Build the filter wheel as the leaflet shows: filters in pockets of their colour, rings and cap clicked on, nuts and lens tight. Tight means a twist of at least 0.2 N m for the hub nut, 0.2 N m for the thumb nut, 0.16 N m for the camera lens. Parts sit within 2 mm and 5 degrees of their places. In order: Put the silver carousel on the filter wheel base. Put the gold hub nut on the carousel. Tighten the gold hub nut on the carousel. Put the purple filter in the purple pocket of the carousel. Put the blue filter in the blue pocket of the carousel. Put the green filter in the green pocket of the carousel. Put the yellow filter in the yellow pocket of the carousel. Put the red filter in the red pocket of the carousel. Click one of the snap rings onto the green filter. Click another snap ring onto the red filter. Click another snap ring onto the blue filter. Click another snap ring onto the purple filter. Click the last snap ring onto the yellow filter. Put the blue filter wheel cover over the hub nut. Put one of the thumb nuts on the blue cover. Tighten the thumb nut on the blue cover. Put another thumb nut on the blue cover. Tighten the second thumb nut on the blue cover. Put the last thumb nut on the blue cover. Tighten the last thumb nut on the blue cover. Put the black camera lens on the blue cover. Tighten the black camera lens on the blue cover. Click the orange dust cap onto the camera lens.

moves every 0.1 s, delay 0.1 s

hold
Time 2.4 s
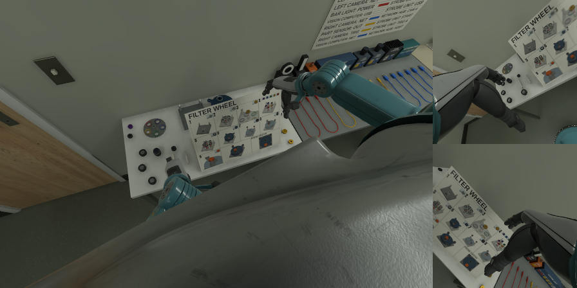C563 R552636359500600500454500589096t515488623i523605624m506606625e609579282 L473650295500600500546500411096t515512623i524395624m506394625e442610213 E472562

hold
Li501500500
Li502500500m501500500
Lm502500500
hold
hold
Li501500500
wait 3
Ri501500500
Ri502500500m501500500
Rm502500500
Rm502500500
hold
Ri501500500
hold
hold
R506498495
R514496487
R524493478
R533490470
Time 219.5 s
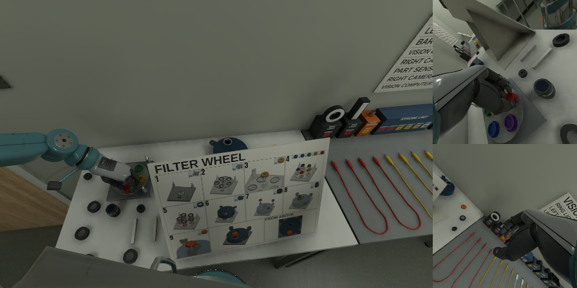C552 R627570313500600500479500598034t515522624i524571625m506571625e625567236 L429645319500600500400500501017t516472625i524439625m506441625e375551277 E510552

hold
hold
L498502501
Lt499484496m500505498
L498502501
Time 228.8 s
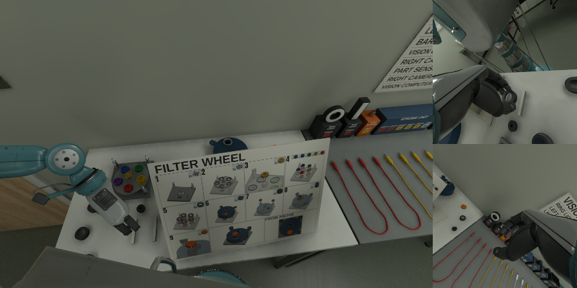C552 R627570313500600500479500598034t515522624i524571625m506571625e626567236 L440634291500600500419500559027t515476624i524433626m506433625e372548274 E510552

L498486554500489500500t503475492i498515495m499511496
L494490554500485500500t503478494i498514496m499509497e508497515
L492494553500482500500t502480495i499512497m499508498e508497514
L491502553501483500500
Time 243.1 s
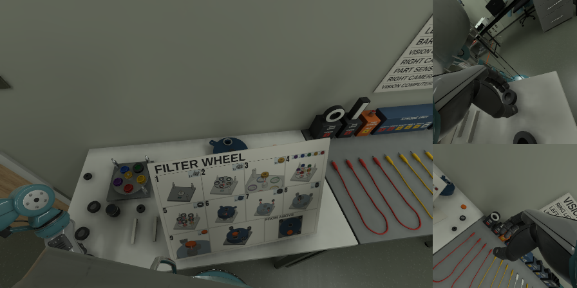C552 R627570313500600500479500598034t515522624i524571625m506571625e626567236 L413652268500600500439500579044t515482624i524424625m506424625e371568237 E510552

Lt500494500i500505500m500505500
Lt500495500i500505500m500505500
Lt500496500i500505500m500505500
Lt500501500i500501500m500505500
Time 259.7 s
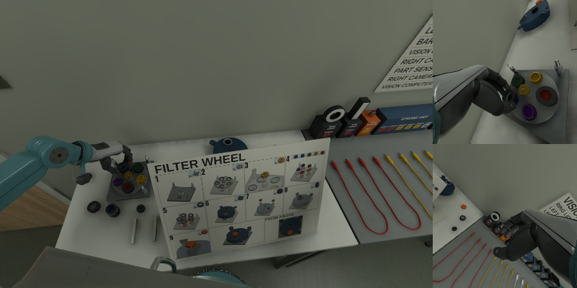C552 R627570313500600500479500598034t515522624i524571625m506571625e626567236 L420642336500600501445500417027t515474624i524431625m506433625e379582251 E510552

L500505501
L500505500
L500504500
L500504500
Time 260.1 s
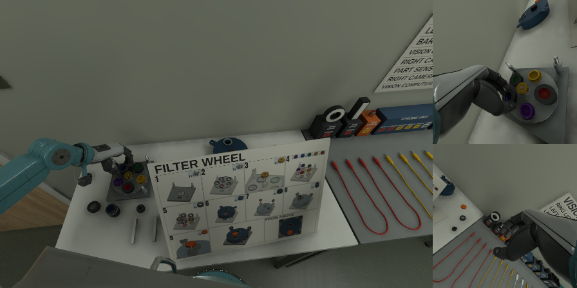C552 R627570313500600500479500598034t515522624i524571625m506571625e626567236 L420644336500600500445500417027t515474624i524431625m506433625e380583251 E510552

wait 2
Lt501484496i499507499m500508498
Lt500495499i500503499m500503499
Lt500501500i500499500m500499500
Lt500501500i500499500m500499500
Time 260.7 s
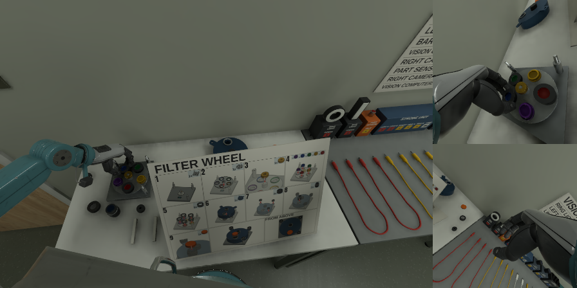C552 R627570313500600500479500598034t515522624i524571625m506571625e626567236 L420645336500600501445500417028t515475624i524431625m506432626e380583251 E510552

Lt500502500i500498500m500498500
Lt500502500i500497500m500498500
L500501500t500503500i500496500m500496500
Li500498500m500497500
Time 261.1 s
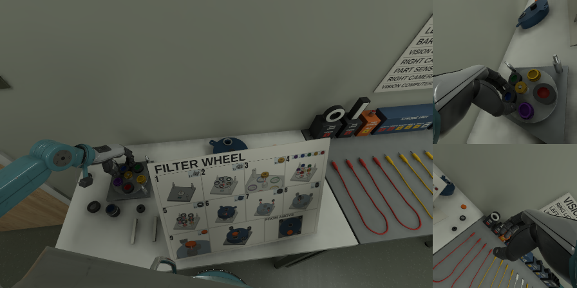C552 R627570313500600500479500598034t515522624i524571625m506571625e626567236 L420646336500600500445500417034t515477624i524428625m506430626e380584251 E510552

Lt500502500
Li500501500
L500499500
L500496500
L500493500
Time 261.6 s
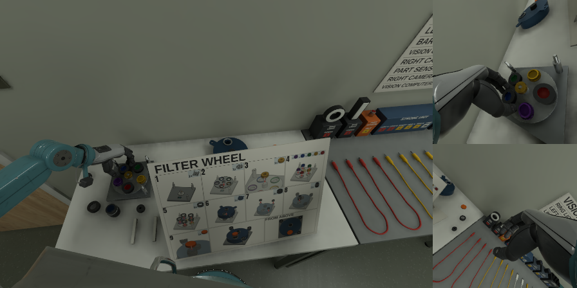C552 R627570313500600500479500598034t515522624i524571625m506571625e626567236 L420645336500600501445500417037t515479624i524427625m506427626e380584251 E510552

L501491500
L501490500
L500493500
hold
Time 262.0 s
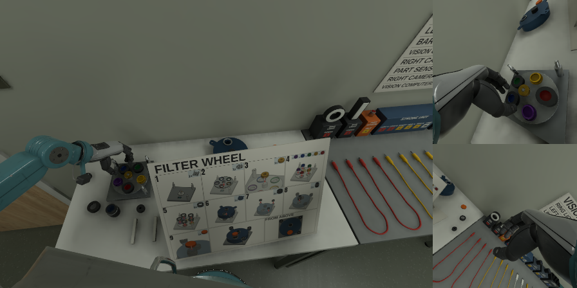C552 R627570313500600500479500598034t515522624i524571625m506571625e626567236 L421642336500600501445500417037t515479624i524427625m506427626e379582251 E510552

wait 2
Lt500494500i500505500m500506500
Lt500488500i500510500m500512500
Lt500488500i500511500m500513500
Lt500495500i500510500m500506499
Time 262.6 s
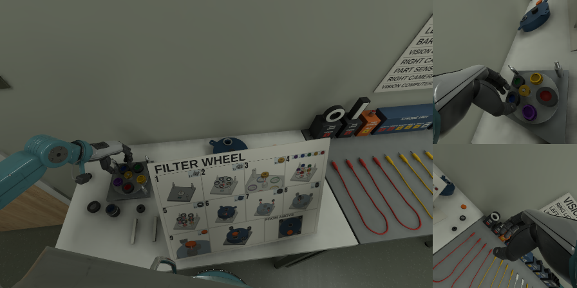C552 R627570313500600500479500598034t515522624i524571625m506571625e626567236 L420641336500600501445500417028t515475625i524431625m506432626e379582251 E510552

Lt500496500i500505500m500504499
Lt500498499i499500500m500502499
Lt501488497i499503499m500507498
Lt500498499i500501500m501500500
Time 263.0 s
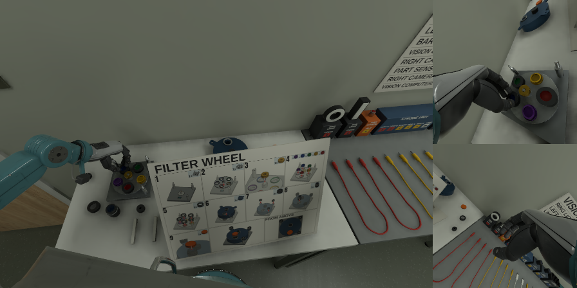C552 R627570313500600500479500598034t515522624i524571625m506571625e626567236 L421641336500600501445500417013t515468624i524440625m506440625e379582251 E510552

L500502500t501491497i500506498m500503498
L500505500t500504502i501500501m500497502
L500506500t500498500i500501500m500502500
L500507500t501492497i499503499m500505498
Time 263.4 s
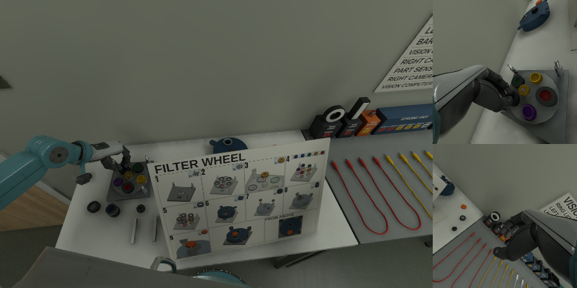C552 R627570313500600500479500598034t515522624i524571625m506571625e626567236 L421642336500600500445500417002t516460622i524443624m506443624e379582251 E510552

L499509500t499504501i500497501m500499500
L499513500t499506502
L498513499t499508503i501495502m500495502
Li501492503m500496502
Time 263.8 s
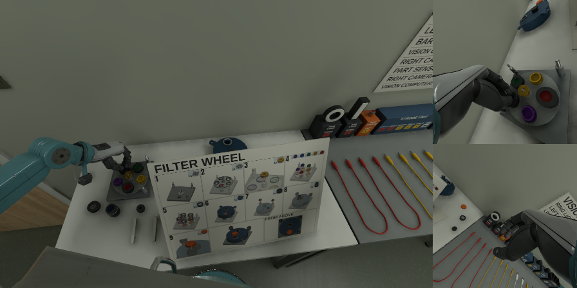C552 R627570313500600500479500598034t515522624i524571625m506571625e625567237 L421643337501600502445502417001t515461623i523446623m506444623e380583252 E510552

L497508497t500506501i501491503m500495502
L497502497i502489504m501495503
L498498498t500508502i502489504m501495503
Li502490503
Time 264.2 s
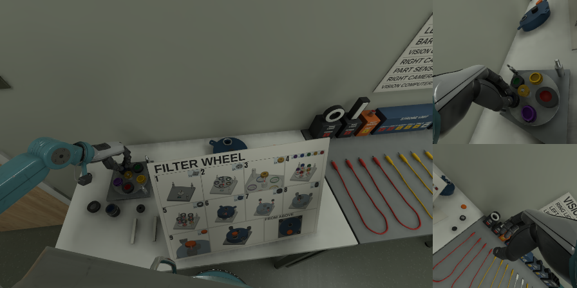C552 R627570313500600500479500598034t515522624i524571625m506571625e625567236 L421643337500600501445501417004t515461623i523444624m506442625e379583252 E510552

Lt500502501
Lt500498499i500500499m500500499
Lt500497499i499505498m500501499
R496505502500499500500t500495500i500505500m500505500 L499497499t500502499i499501498m500496499e501501499
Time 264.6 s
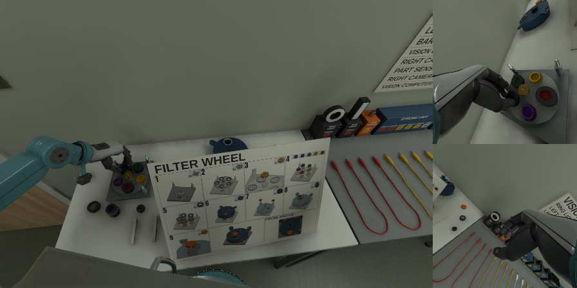C552 R627570313500600500479500598034t515522624i524571625m506571625e626567236 L421643336500600501445500417015t515467625i525436627m507439626e379582251 E510552

R490514507500498500500 L500489500t500510500i499494499m499490500
R482526512500496500500 L498483496500497500500t500515500i500487500m500485500
R474536517500494500500 L493481489500493500500t500513500i500487500m500488500
R469542520500493500500 L487487476500487500500i500492500
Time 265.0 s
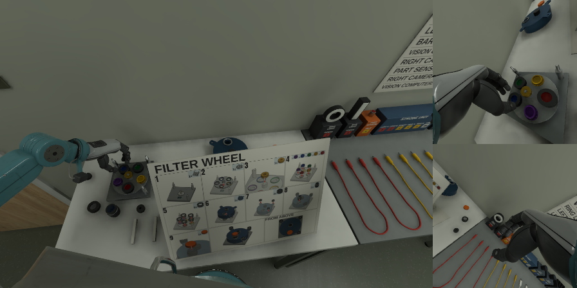C552 R621578316500600500475500597043t515518624i524576625m506576625e624571237 L420638335500600501447500415033t515477625i524429625m506428625e378581250 E510552

R468544521500492500500 L481497463500480500500m500497500
R467544521500492500500 L476505456500475500500e511509439
R467545522500492500500 L473507453500473500500e521513435
R467545522501492500500 L475507456499475500500e525511441
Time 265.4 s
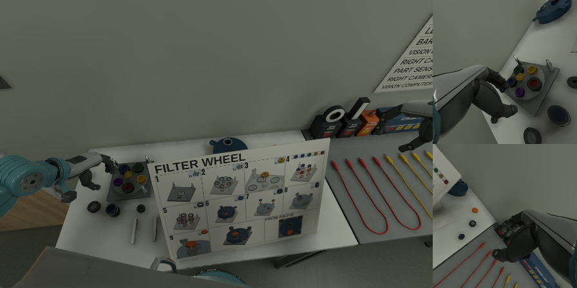C552 R607597326500600500464500593044t515517624i524576625m506576625e617580241 L411637319500600501475501403043t515482624i524424625m507424625e378580232 E510552

R467545522501493500500 L479507463499479500500
R467545522500493500500 L486509476500486500500
R467545522500492500500 L494512489
R466545522500492500500 L499511498
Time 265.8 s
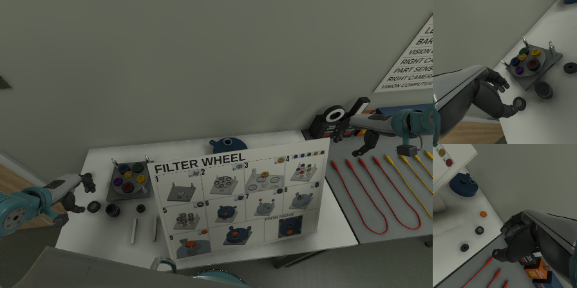C552 R593616335500600499454500589044t515517624i524576625m506576625e608587247 L403640306501600501501501400043t515482624i524424625m507424625e388584211 E510552

R467545522501493500500 L500506500499500501500
R470541519501493500500
R475536516501494500500 L500499500500500500500
R483528511501496500500
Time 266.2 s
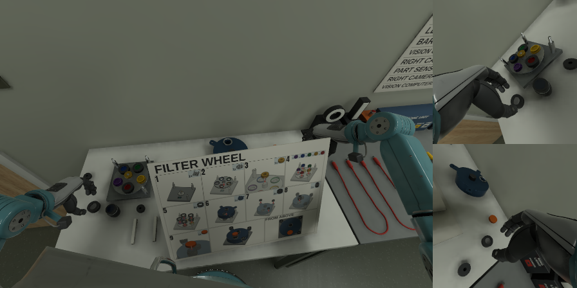C552 R580634344500600500444500583044t515517624i524576625m506576625e598592254 L403642305500600500502500400043t515482624i524424625m507424625e389585211 E510552

R492520505
R499511501
hold
hold
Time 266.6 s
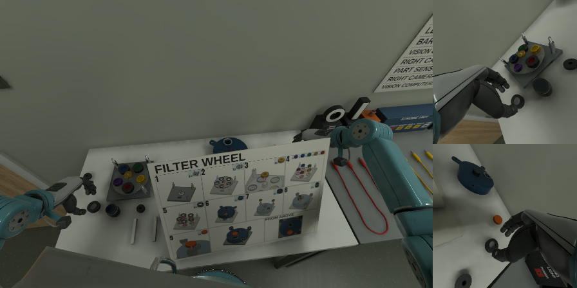C552 R577642346500600500442500581044t515517624i524576625m506576625e593593257 L403642306500600500502500400043t515482624i524424625m507424625e389585211 E510552

R500500500
hold
L500503500
L500507500
L500511500
L500515500
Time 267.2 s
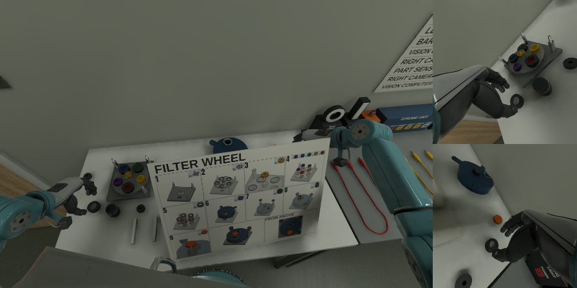C552 R577642346500600500442500582044t515517624i524576625m506576625e593593257 L403643306500600500502500400043t515482624i524424625m507424625e389585211 E510552

L500516500
L500514500
L500511500
L500507500
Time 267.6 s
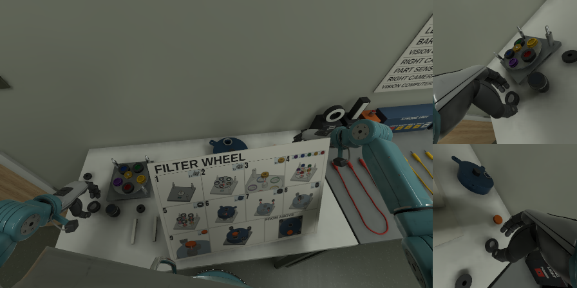C552 R577642346500600500442500582044t515517624i524576625m506576625e593593257 L403649306500600500502500400043t515482624i524424625m507424625e391587211 E510552

L500504500
hold
hold
hold
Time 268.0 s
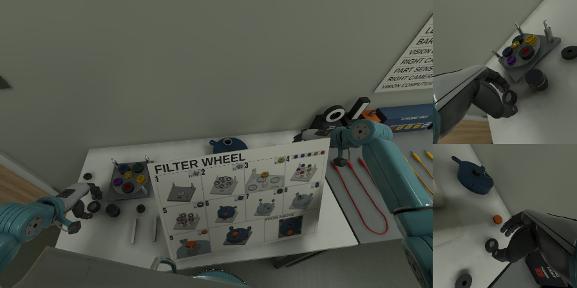C552 R577642346500600500442500582044t515517624i524576625m506576625e593593257 L403651306500600500502500400043t515482624i524424625m507424625e391588212 E510552

Lt500494500i500505500m500505500
hold
Li500505500m500505500
Lt500496500i500505500m500505500
Lt500496500i500505500m500505500
